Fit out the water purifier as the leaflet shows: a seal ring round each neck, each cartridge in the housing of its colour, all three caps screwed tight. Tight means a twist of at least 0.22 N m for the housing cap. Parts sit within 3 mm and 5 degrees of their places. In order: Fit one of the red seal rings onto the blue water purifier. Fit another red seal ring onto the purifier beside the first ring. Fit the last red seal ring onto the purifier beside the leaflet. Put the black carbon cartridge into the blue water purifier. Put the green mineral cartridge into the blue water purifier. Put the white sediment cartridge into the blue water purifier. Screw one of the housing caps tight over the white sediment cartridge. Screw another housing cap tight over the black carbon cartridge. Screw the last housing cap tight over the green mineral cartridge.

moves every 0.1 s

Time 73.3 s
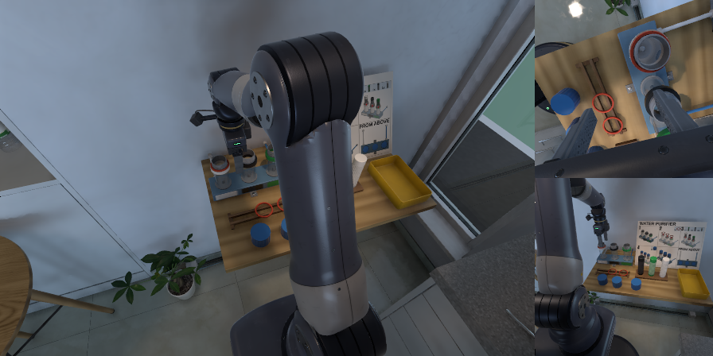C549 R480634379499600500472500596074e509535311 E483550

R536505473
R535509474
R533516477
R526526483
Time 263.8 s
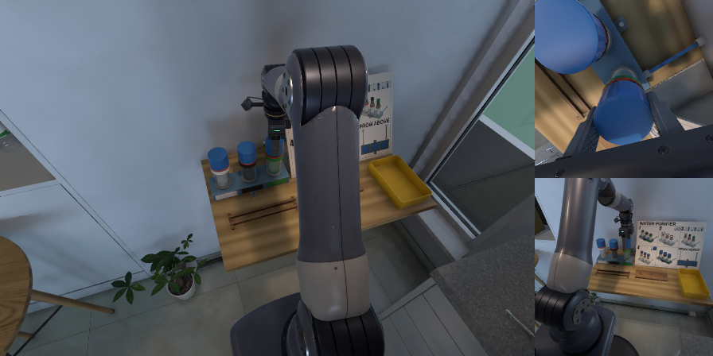C549 R506642403500600500506500600057e518545328 E483550

R500498498500549500500
R500498498500549500500
R500498499500548500500
R500498499500547500500
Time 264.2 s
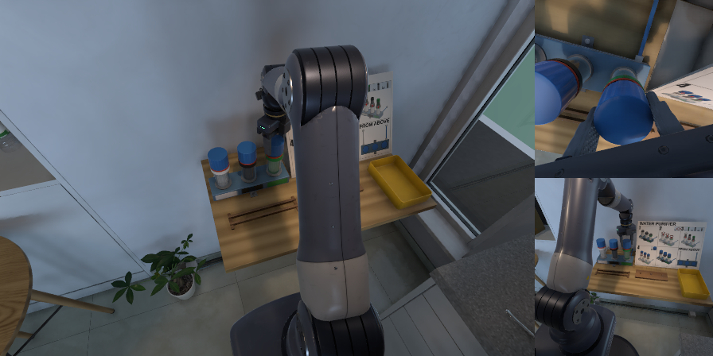C549 R506642403500600500572500569057e518545328 E483550

R500498499500537500500
R500498499500527500500
R500498499500519500500
R500499499500514500500
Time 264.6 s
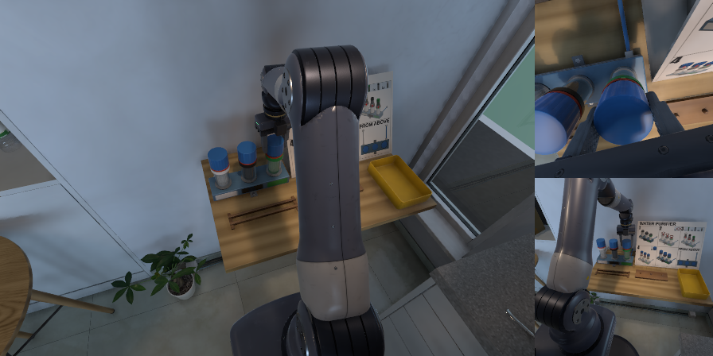C549 R506642403500600500593500537057e518545328 E483550

R500499499500508500500
hold
hold
R500499499500500500514
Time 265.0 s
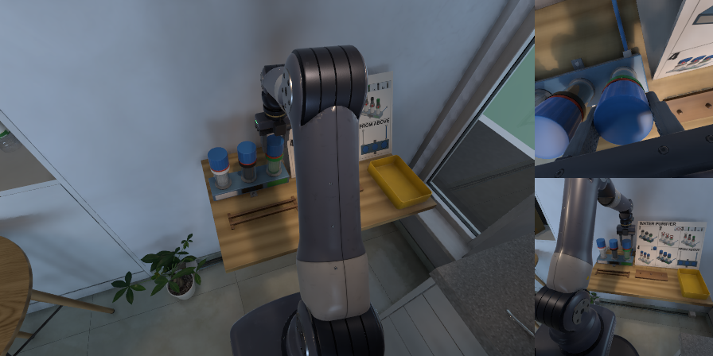C549 R506642403500600500594500533057e518545329 E483550

R500499499500500500513
hold
hold
R501499499500496500500
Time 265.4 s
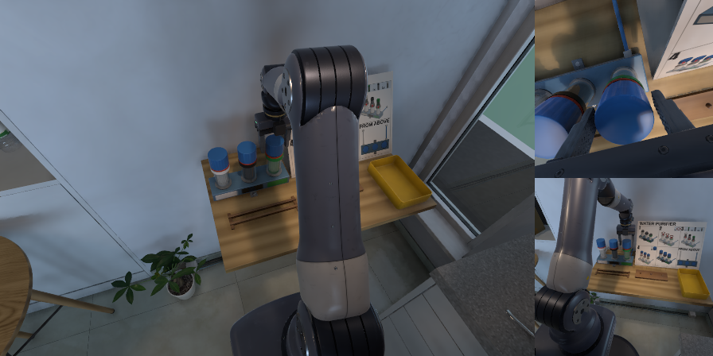C549 R506642403500600500594500534070e518545329 E483550

R501499499500478500500
R501500499500459500500
R501500499500451501500
R501500499500449501500
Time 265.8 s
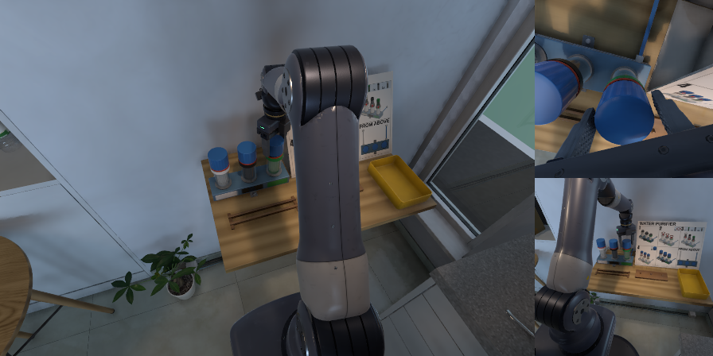C549 R506642403499600500558501581070e518545329 E483550

R501499499501449500500
R500499499501448500500
R500499499500449500500
R501499500500449500500
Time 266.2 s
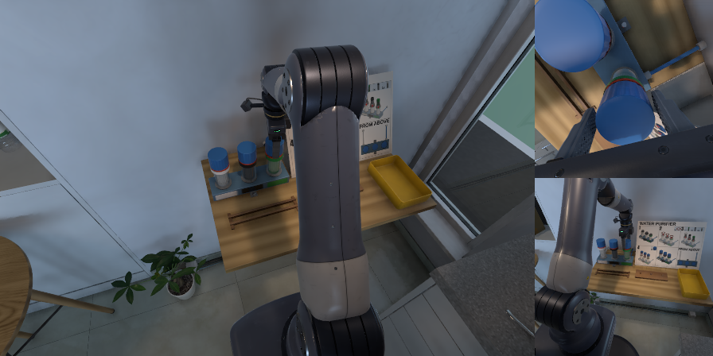C549 R506642403500600500493500600070e518545328 E483550

R501499500500449500500
R500499499500449500500
R500500499500449500500
R500500499500449500500
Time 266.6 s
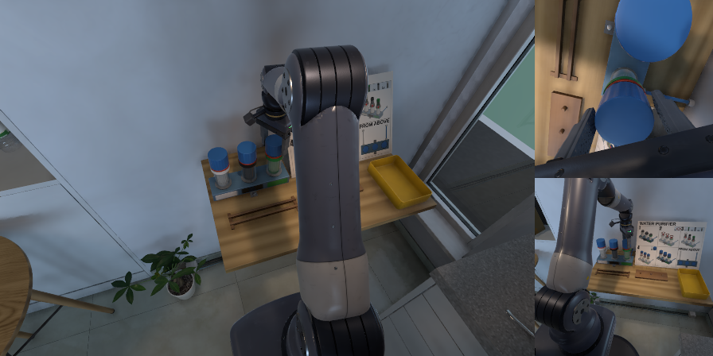C549 R506642403500600500419500559070e518545328 E483550

R501499499500448500500
R501499499500448500500
R501499499500450500500
R500499499500449500500
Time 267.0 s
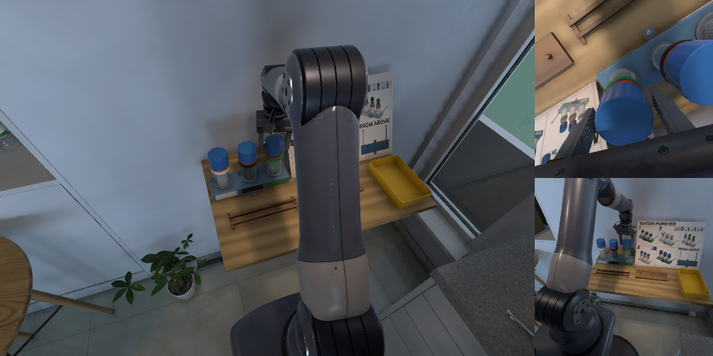C549 R506642403500600500401500485070e518545328 E483550

R500499499500448500500
R501499499500448500500
R501500499500449500500
R501500499500449500500
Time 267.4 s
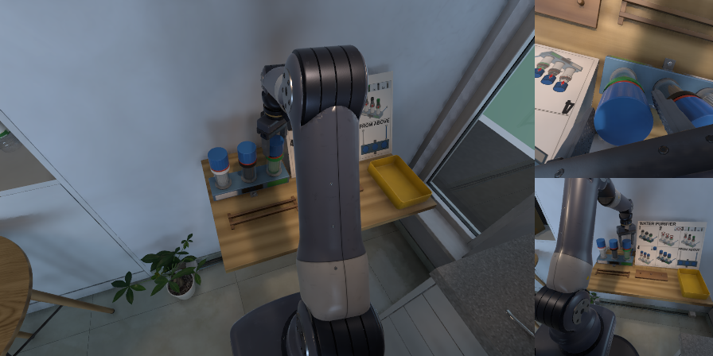C549 R506642403500600500441500420070e518545329 E483550

R500499499500448500500
R500499499500449500500
R500499500501449500500
R501500500501449500500
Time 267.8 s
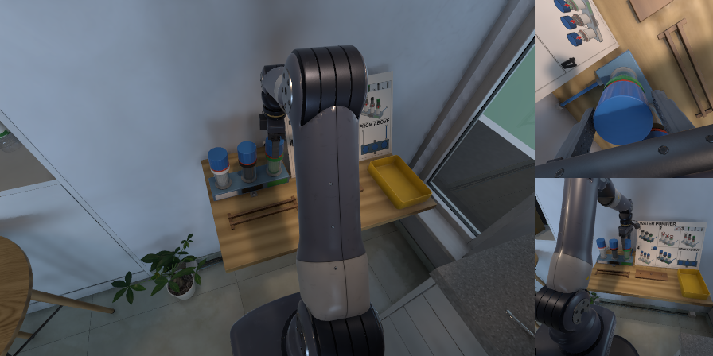C549 R506642403500600500514500401070e518545328 E483550

R501499499500448500500
R501499499500448500500
R500499499500449500500
R500499499500449500500
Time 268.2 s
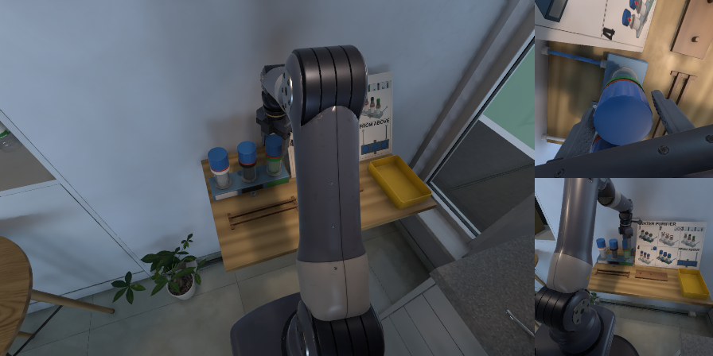C549 R506642403500600500580500440070e518545328 E483550

R500500499500448500500
R501500499500453500500
R501499499500470500500
hold
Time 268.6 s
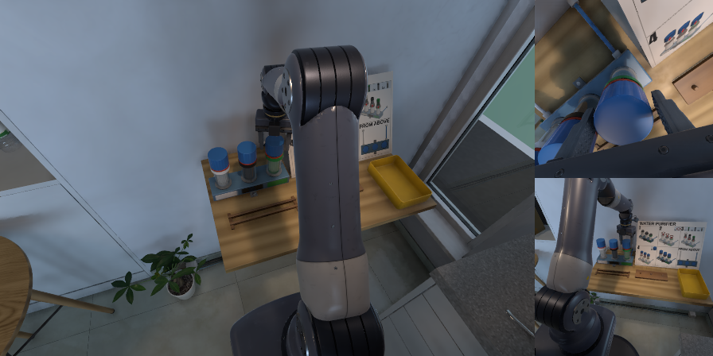C549 R506642403500600500600500492070e518545329 E483550

hold
hold
R500500499500500500496
hold
R501499499500500500496
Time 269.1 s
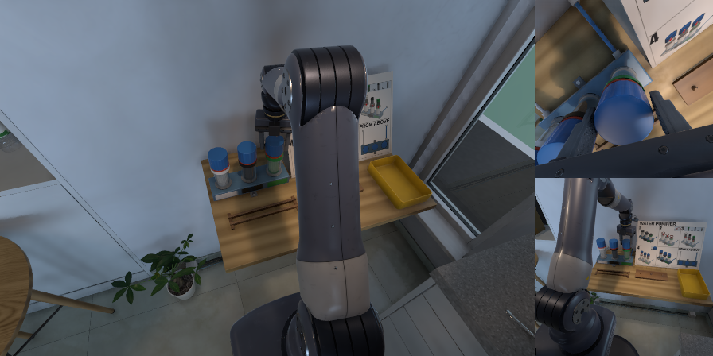C549 R506642403500600500600500492066e518545329 E483550

hold
R501499499500500500496
hold
R500500499500500501496
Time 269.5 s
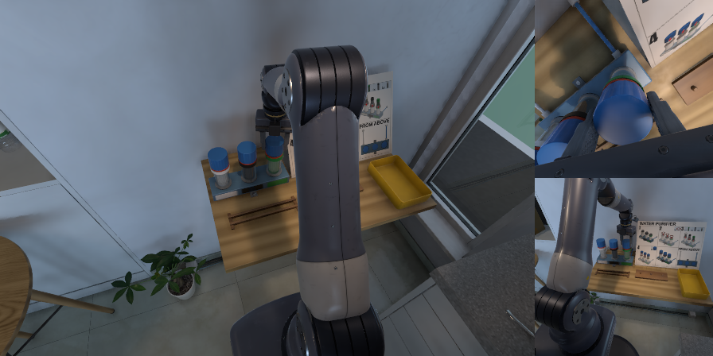C549 R506642403500600500600500492058e518545329 E483550

hold
hold
hold
R501500499500505500496
R501500500500512500500
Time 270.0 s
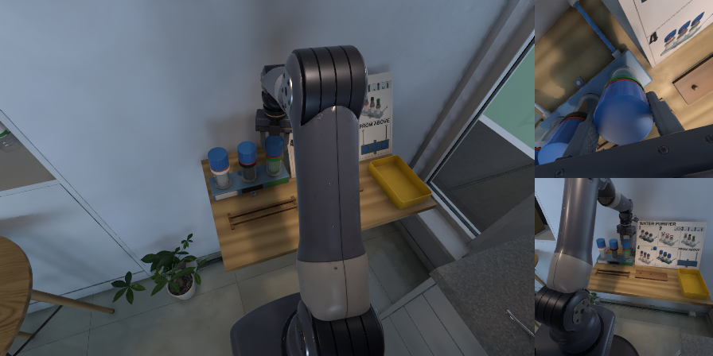C549 R506642403500600500599500489057e518545329 E483550

R501501500500520500500
R501501500500529500500
R501501500500537500500
R501501499500544500500
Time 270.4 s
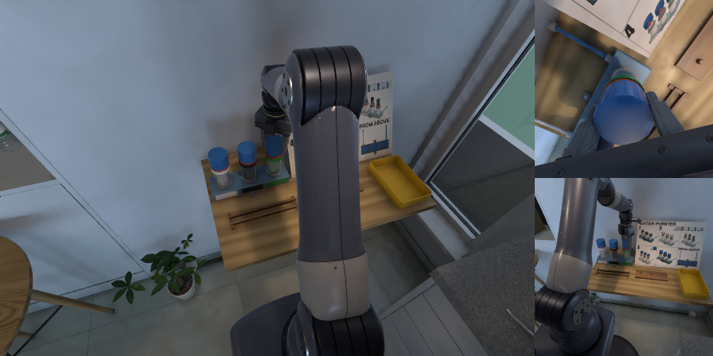C549 R506642403500600500586500450057e518545329 E483550

R501500499500547500500
R501500499500549500500
R501500499500549500500
R502500499500548500500
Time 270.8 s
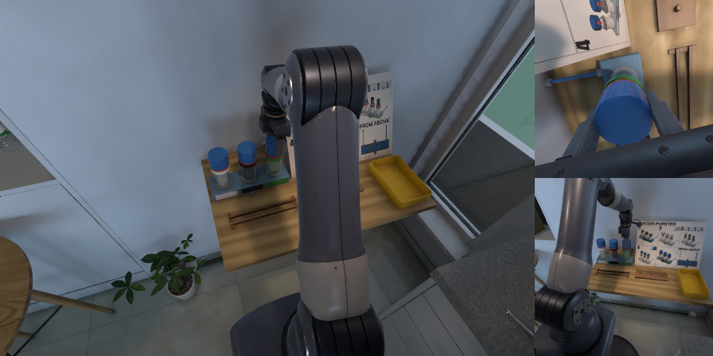C549 R506642403500600500531500405057e518545329 E483550

R502500499500549500500
R502500498500549500500
R502500498500549500500
R501500498500549500500
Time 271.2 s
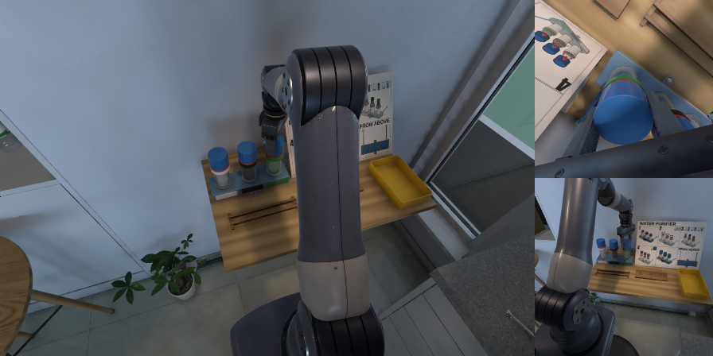C549 R506643403500600500458500409057e518545328 E483550

R501500498500548500500
R501499498500549500500
R501499497499548500500
R501499497499549500500
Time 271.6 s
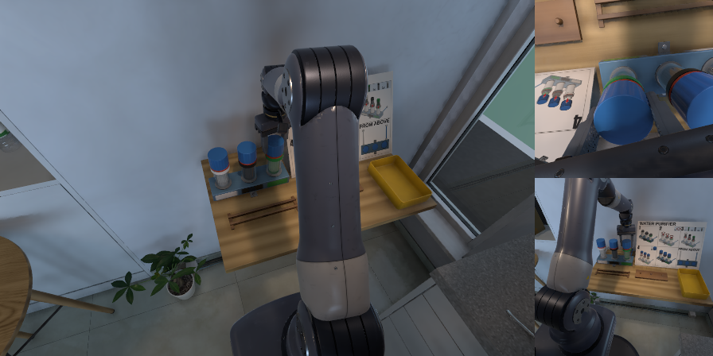C549 R506643403500600500408500461057e518545328 E483550

R501499497500548500500
R501499497500549500500
R501499497500548500500
R500499497500548500500
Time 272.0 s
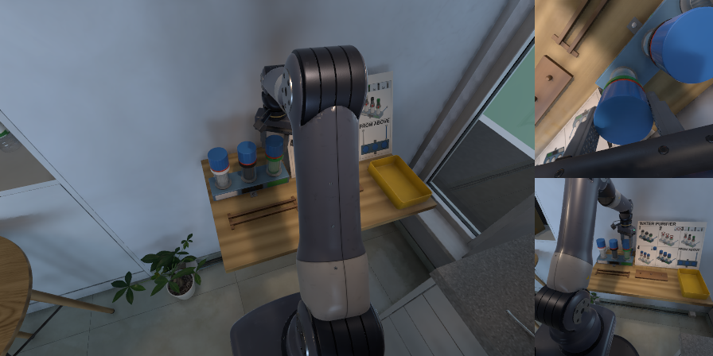C549 R506643403500600500406500533057e518545328 E483550

R500499497500549500500
R500499497500549501500
R500499497500548501500
R500499497500548501500
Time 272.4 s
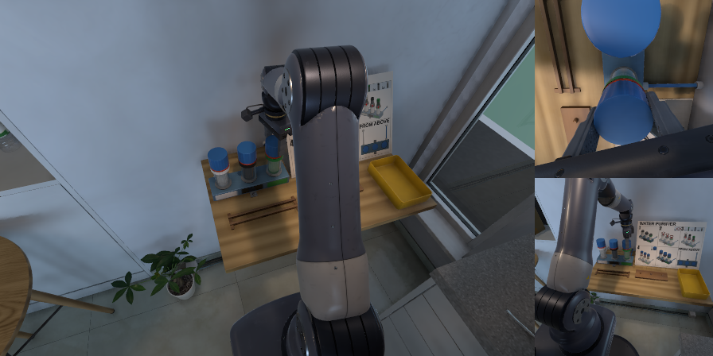C549 R506643403500600500453500588057e518545328 E483550

R500499498500548500500
R500498498500548500500
R500498498500548500500
R500498498500549500500
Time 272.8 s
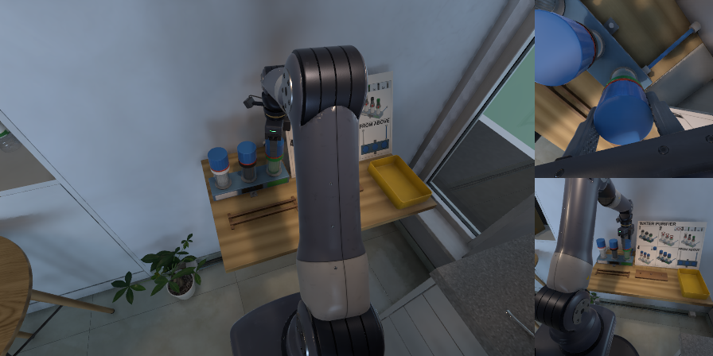C549 R506643403500600500516500599057e518545328 E483550

R500498498500548500500
R500498499500548500500
R500498499500543500500
R500498499500532500500
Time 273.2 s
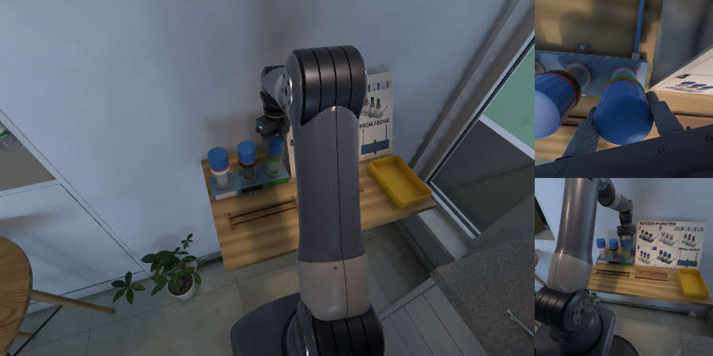C549 R506643403500600500582500558057e518545329 E483550

R500498499500522500500
R500499499500516500500
R500499499500511500500
hold
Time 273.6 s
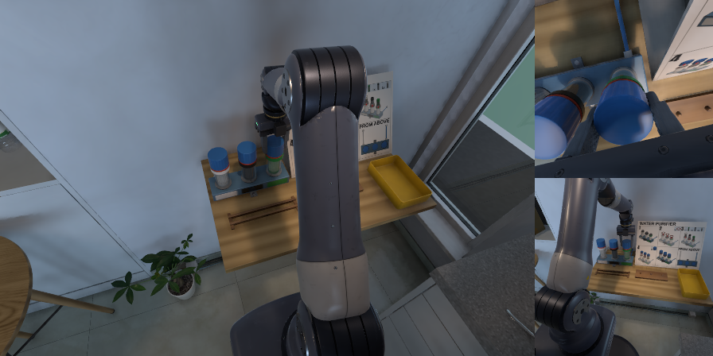C549 R506643403500600500593500536057e518545329 E483550

hold
R500499499500500500514
R500499499500500500513
hold
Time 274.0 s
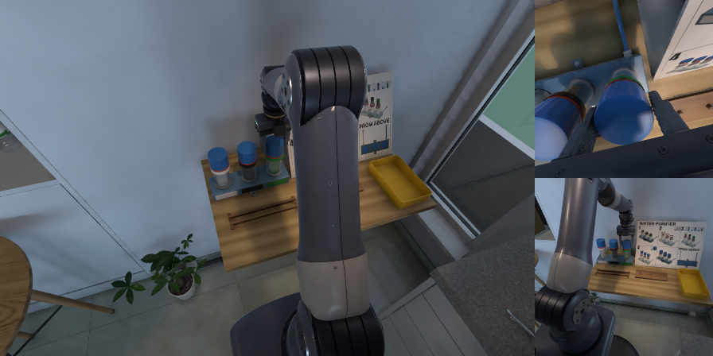C549 R506643403500600500594500533067e518545329 E483550

hold
R501499499501497500500
R501500499501480500500
R501500499500461500500
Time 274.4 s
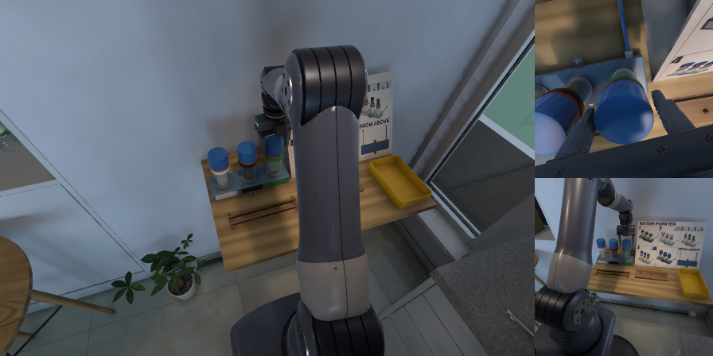C549 R506643403500600500589500546070e518545328 E483550

R500500499500453500500
R500499499500452500500
R501499499500453500500
R501499500500452500500
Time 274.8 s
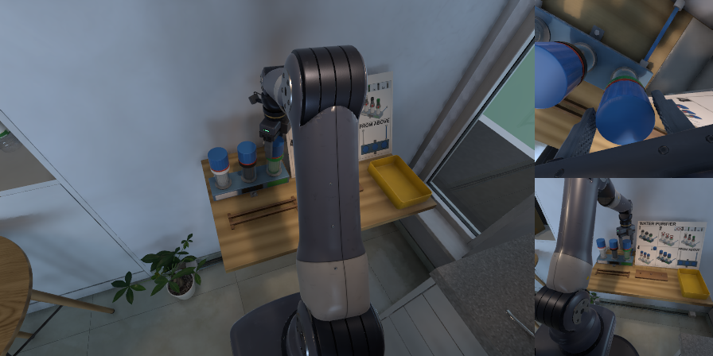C549 R506643403500600500537500593070e518545329 E483550

R501499500500452500500
R500499499500452500500
R500499499500452500500
R501499499500452500500
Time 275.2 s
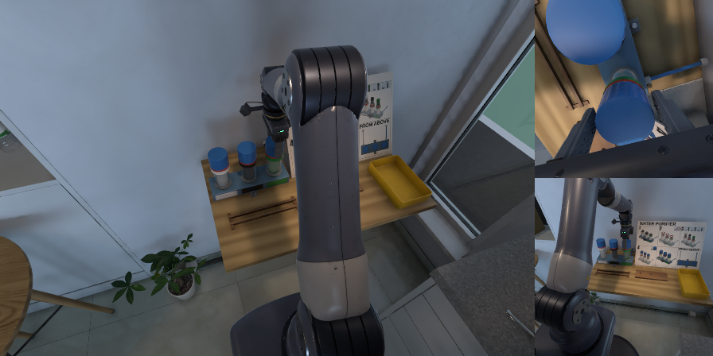C549 R506643403500600500464500593070e518545329 E483550

R501499499500453500500
R501499499500456500500
R500500499500472500500
hold
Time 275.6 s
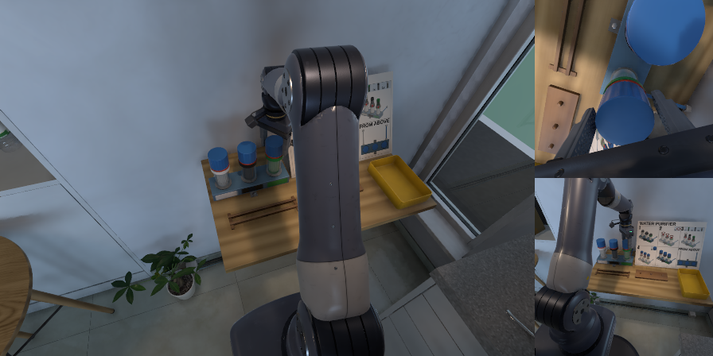C549 R506643403500600500418500557070e518545329 E483550

hold
R501499499
hold
R501499500
R501499501500500500496
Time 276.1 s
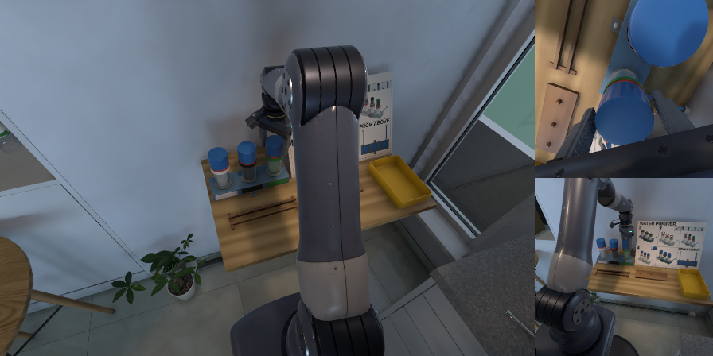C549 R506643403500600500417500556070e518545329 E483550

hold
R501499499500500500496
hold
R500499499500500500496
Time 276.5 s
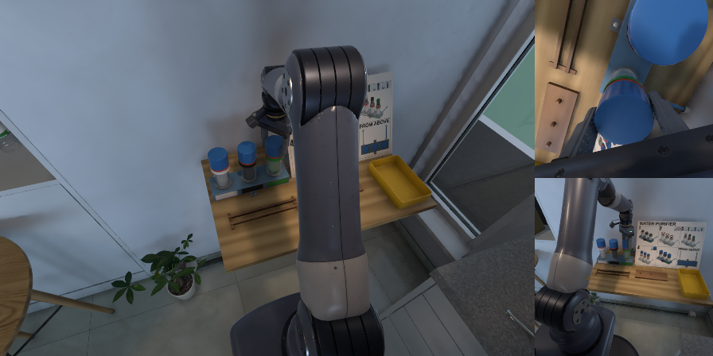C549 R506643403500600500417500556059e518545329 E483550

hold
R501500499500500500496
R501500499
R501500499500501501500
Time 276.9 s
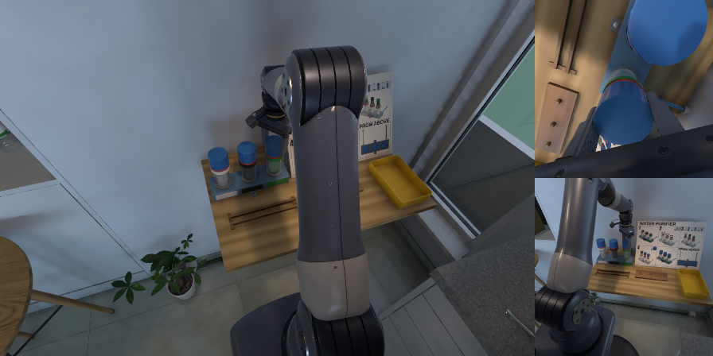C549 R506643403500600500418500557057e518545329 E483550

R501500499500508501496
R501500499500516500500
R501500499500523500500
R501500499500529500500
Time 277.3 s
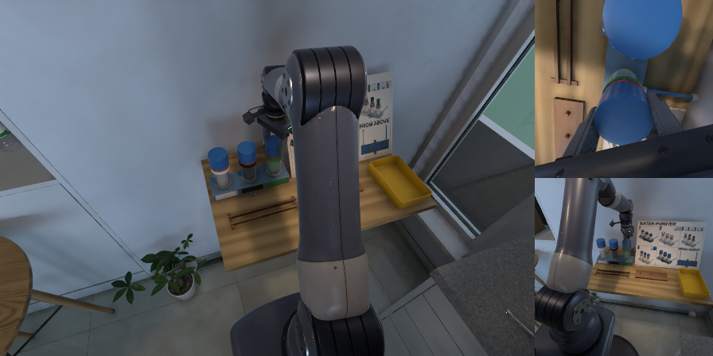C549 R506643403500600500436500577057e518545329 E483550

R501500499500533500500
R501500499500535500500
R501500499500535500500
R501500499500533500500
